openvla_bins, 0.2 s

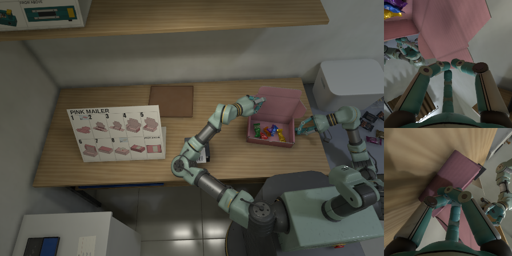R 531 12 1282, -83 31 47, -56 -33 -76, 18, tips 0 13 136, 2 -16 139, 22 7 133. L 318 -122 1174, 79 -28 55, -57 -66 49, 8, tips 0 16 146, 2 -1 145, -15 -9 146. Base. Camera 1192, -4 -50 -86

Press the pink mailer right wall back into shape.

129 128 128 128 128 128 0 128 108 143 153 142 152 103 142 151 128 128 128 128 128 128 9 128 126 128 128 128 128 129 128 128 128 128 128
